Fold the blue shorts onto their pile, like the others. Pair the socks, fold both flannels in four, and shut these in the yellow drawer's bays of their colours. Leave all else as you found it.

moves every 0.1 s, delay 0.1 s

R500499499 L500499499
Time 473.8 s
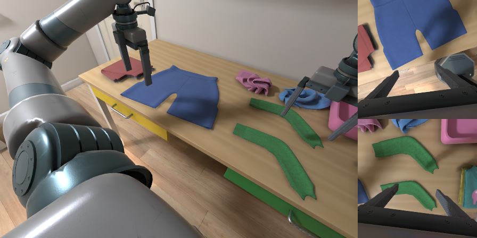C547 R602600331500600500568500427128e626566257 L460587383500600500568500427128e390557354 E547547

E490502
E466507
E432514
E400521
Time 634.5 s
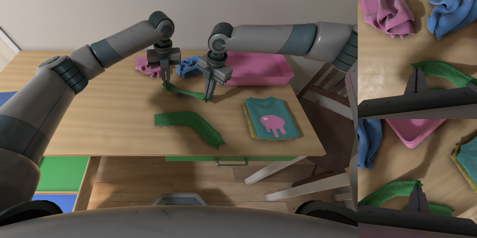C557 R533638364500600500567500426004e609555330 L485637381500600500599500511004e415581335 E500557

R500499476500501500500 L500499478
R500499476 L500499478499501500500
R500499475499501500500 L499498479
R500499474 L499499478500501500500
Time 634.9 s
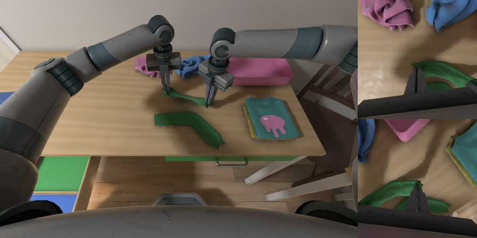C557 R533638356500600500566500425004e612556328 L485637374500600500600500510004e411583334 E500557

R500499474 L500499476500501500500e491497498
R500498475500501500500 L501499476e491491499
R500498478 L501499479499501500500e493491500
R499499482 L500500483
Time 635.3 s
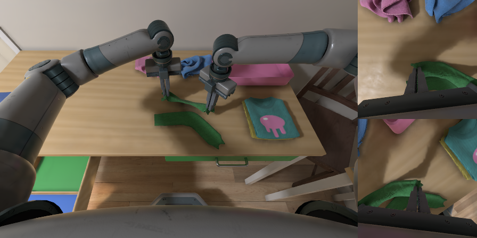C557 R533638348500600500566500424004e614556327 L486638367500600501600500509004e408582333 E500557

R499500487 L500500488
L500499493
L500499496
R500499498
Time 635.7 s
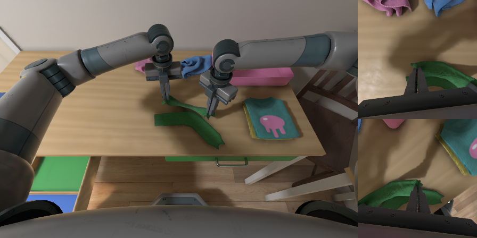C557 R533638345500600500565500424004e614557327 L486638363500600500600500508004e407582333 E500557

hold
hold
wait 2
R499501497 L500502497
R499504495 L501504495
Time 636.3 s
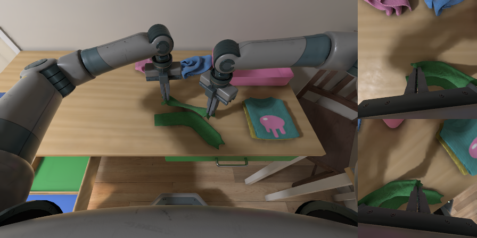C557 R533639344500600500565500424004e614557327 L486638363500600500600500508004e407582333 E500557

R499507492 L501508493
R500508491500501500500 L500510491
R500508490 L499511490
R500508489 L499511489
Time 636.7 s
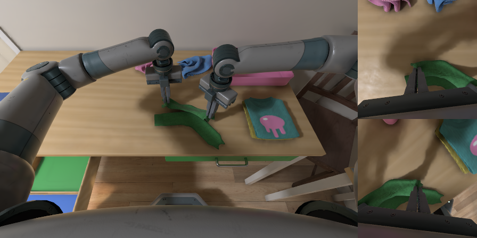C557 R533642341500600500565500424004e615559327 L486642360500600500600500508004e407584332 E500557

R500508488 L499510489
R500509488 L500509489
R500509487e499504500 L500508488501501500500
R500509487 L500508487
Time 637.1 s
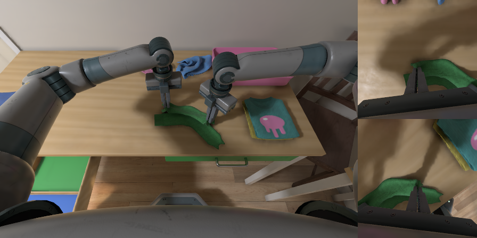C557 R533645338500600500565500424004e615561326 L486645357500600500600500508004e406587330 E500557

R500508486 L500508487
R500508487500501500500 L500508487
R500507486 L501507486
R500507486 L500507486
